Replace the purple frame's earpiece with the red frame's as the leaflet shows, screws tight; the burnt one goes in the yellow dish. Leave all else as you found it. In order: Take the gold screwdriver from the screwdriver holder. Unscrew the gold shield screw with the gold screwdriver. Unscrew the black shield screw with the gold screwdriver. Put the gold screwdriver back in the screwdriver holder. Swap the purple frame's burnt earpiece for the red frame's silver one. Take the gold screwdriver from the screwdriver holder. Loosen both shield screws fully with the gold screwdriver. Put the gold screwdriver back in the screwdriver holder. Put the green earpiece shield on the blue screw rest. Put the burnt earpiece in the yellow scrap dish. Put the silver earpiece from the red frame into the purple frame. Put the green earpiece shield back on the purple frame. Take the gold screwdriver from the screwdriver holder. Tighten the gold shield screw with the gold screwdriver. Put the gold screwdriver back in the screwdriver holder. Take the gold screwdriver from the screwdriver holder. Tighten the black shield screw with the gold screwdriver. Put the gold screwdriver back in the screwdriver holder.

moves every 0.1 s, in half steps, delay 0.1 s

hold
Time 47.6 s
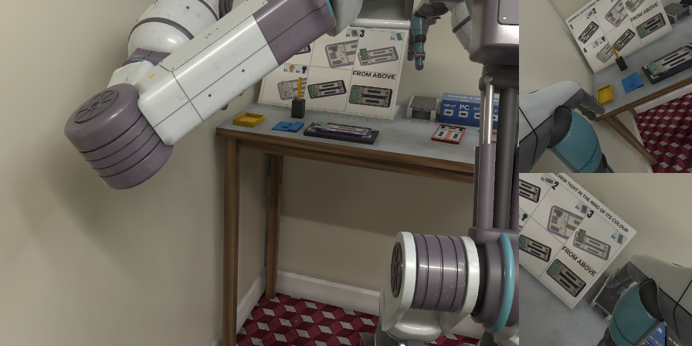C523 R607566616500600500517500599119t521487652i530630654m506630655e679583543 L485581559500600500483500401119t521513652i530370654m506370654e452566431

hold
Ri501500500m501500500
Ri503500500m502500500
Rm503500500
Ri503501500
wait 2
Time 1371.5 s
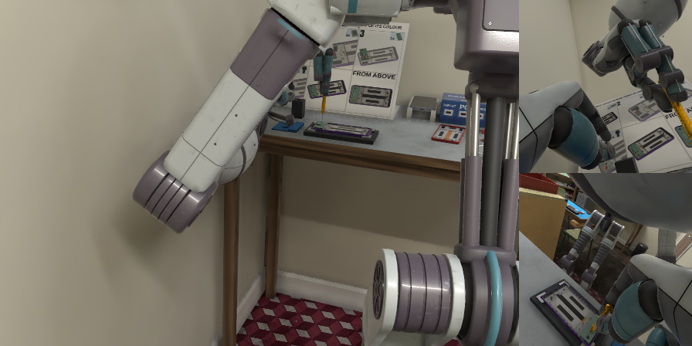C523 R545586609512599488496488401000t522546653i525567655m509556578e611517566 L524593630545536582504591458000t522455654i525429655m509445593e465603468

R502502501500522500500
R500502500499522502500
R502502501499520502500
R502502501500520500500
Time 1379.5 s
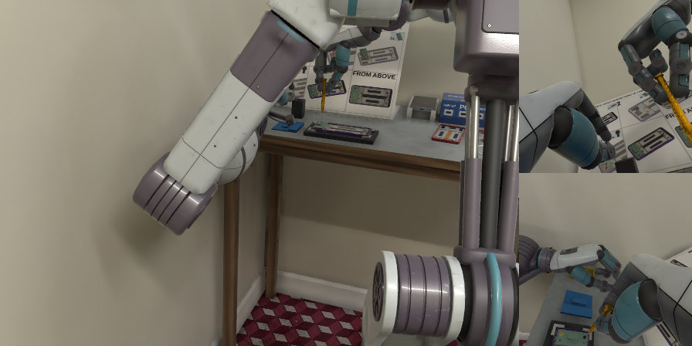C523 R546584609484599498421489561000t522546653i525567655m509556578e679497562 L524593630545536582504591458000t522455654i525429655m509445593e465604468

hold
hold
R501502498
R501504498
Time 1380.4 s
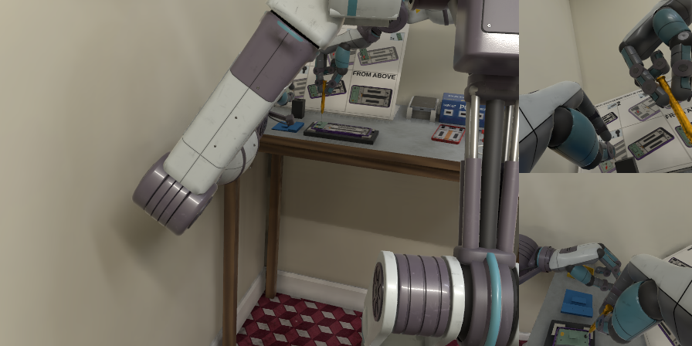C523 R546585609484599498422489562000t522546653i525567655m509556578e680498562 L524593630545536582504591458000t522455654i525429655m509445593e465604468

R500498500
R498496499
hold
R498500499t502518494i503481493
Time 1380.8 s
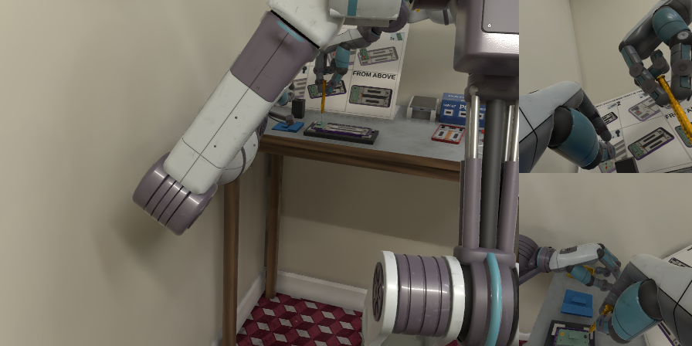C523 R546585609484599498422489562000t522546653i525567655m509556578e679498562 L524593630545536582504591458000t522455654i525429655m509445593e465604468

R500504500
hold
hold
hold
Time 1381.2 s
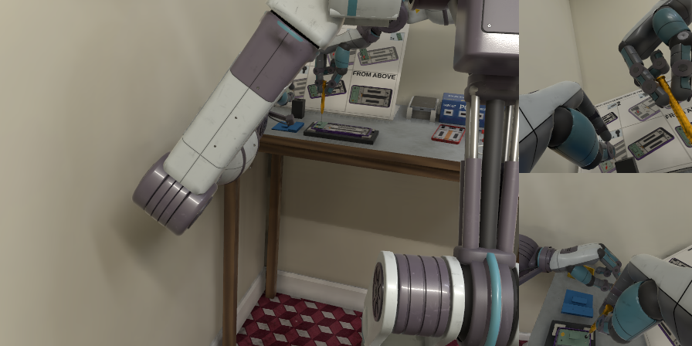C523 R546585609484599498422489562000t522546653i525567655m509556578e679498562 L524593630545536582504591458000t522455654i525429655m509445593e465604468

hold
hold
R500502500
R500504500
hold
R500506500
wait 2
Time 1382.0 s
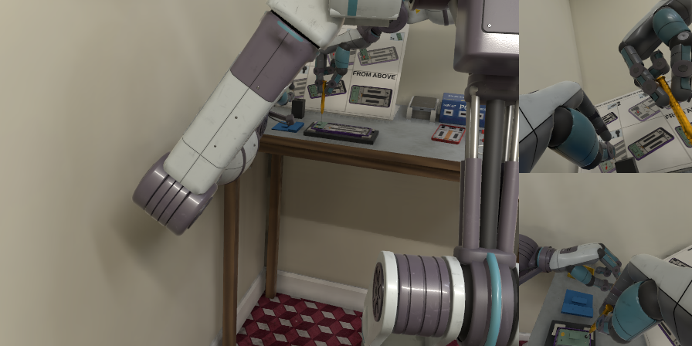C523 R546586609484599498422489562000t522546653i525567655m509556578e679498562 L524593630545536582504591458000t522455654i525429655m509445593e465604468

R500506500500504500500
R500506500500508500500
R500506497500512500500
R500506497500514500500
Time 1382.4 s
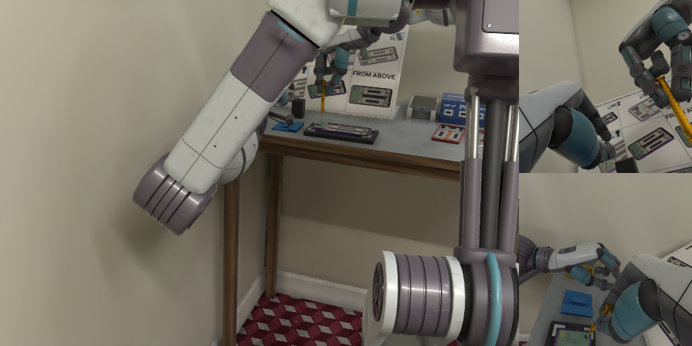C523 R546586609484599499424489564000t522546653i525567655m509556578e680500562 L524593630545536582504591458000t522455654i525429655m509445593e465604468

R500506500500518500500
R500506500500520500500e500520500
R498506499500520500500
R500506500500520500500
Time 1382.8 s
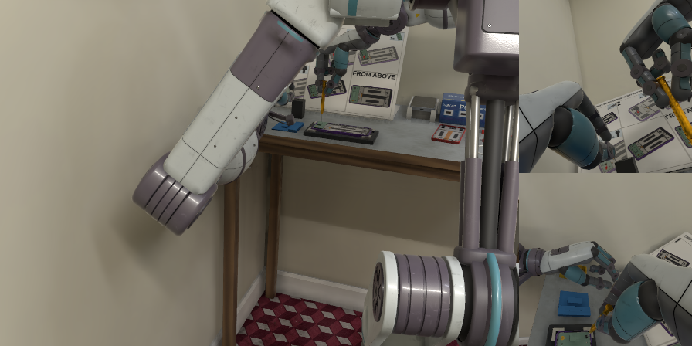C523 R546586609484599500433488573000t522546653i525567655m509556578e681504561 L524593630545536582504591458000t522455654i525429655m509445593e465603468

R500508500500522500500
R500508500500522500500
R498508499500520500500
R498508499501520498500
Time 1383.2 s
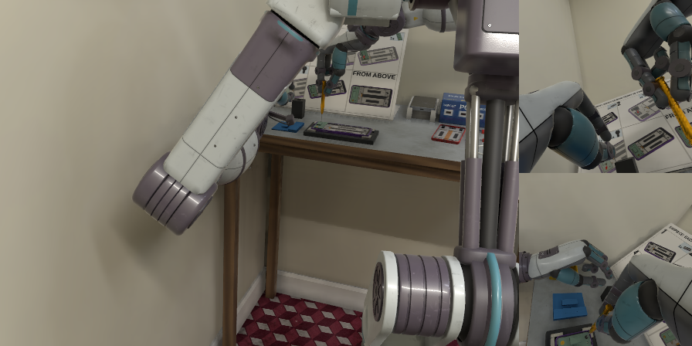C523 R546586609483599503445488583000t522546653i525567655m509556578e680508562 L524593630545536582504591458000t522455654i525429655m509445593e465603468

R498508499500520497500
R498508499498522499500
R500506500500522500500
R501506498501520498500
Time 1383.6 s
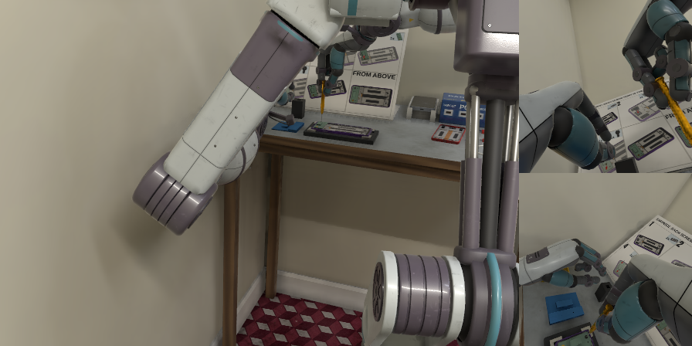C523 R546586608484599505458489590000t521546653i525567655m509556578e678511562 L524593630545536582504591458000t522455654i525429655m509445593e465603468

R500508497501520498500
R498508499500522500500
R498508499500522500500
R498508499500520497500
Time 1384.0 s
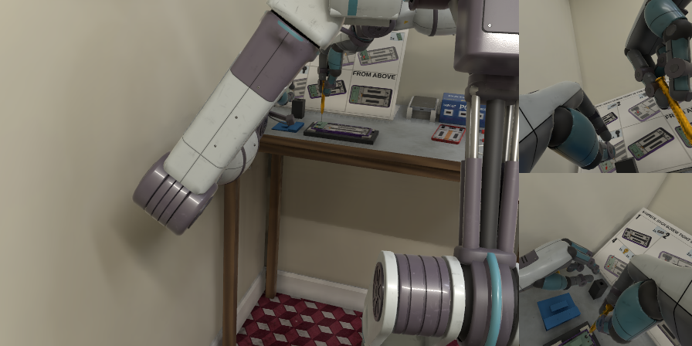C523 R546586608485599508472488595000t521546653i525567655m509556578e675513563 L524593630545536582504591458000t522455654i525429655m509445593e465603468

R498508499500520497500
R498506499500520500500
R498506499500520500500
R498508499500522497500
